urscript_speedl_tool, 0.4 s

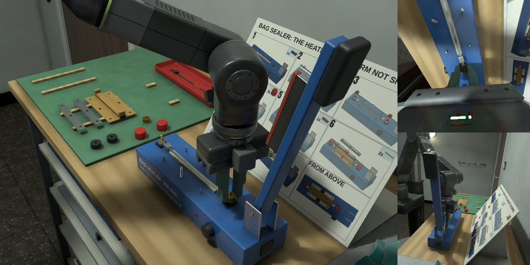R 58 489 552, 0 100 1, 89 -1 45, 18. Base. Camera 571, 0 55 83, 100 -1 0

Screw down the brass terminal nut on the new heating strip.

speedl(in_tool([0.000, 0.001, 0.000, 0.00, 0.00, 0.00]), a=5)
rq_move(237)
set_base([0.000, 0.000, 0.000])
